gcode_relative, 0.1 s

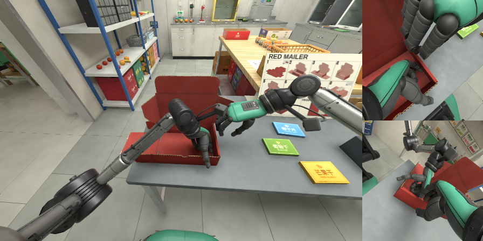R 462 -135 111, 6 16 -98, -2 99 16, 29, tips 15 25 125, 21 68 125, 4 69 125, -12 69 122, -27 71 109. L 408 -75 38, -54 -33 -77, -84 26 47, 55, tips 15 1 125, 16 -94 124, 6 -44 74, -10 -40 66, -21 -39 59. Base. Head 4 32. Camera 179 6 441, 71 6 -70, 7 -100 -1

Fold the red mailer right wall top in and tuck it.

T1 G91 G1 X0.0 Y0.0 Z0.0 A0.0 B0.0 C0.0 S28.7
T2 G91 G1 X0.0 Y0.0 Z0.0 A0.0 B0.0 C0.0 S61.9
T2 M100 (index) -1.0 0.1 0.2
